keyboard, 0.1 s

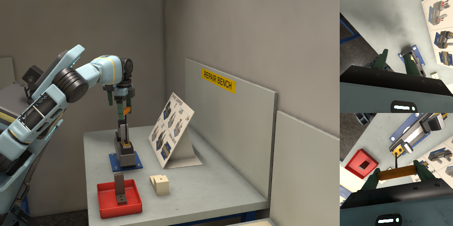R -203 414 1441, 0 100 0, 23 0 97, 89. L -296 446 1744, 0 100 0, 86 0 -51, 46. Base. Camera 1546, -1 28 96, 100 2 0

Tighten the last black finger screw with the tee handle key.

R> e11 x10
